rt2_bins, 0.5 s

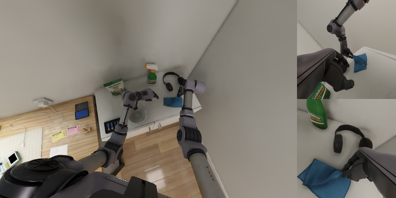R 601 -129 103, -39 10 -91, 90 27 -36, 0, tips 13 40 125, 21 51 126, 5 45 63, -12 43 56, -28 40 51. L 500 58 143, 26 -39 -88, -48 74 -47, 25, tips 15 -19 125, 23 -74 126, 5 -44 74, -11 -40 66, -27 -37 60. Base. Camera 214 16 870, 35 11 -93, 29 -96 0

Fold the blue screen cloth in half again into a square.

0 107 118 134 117 166 154 254 128 128 128 128 128 128 128 128 128 128 128 128 128 128 128 128 128 128 128 128 128 189 128 128 128 128 128 128 128 128 128 128 128 128 128 128 128 128 128 128
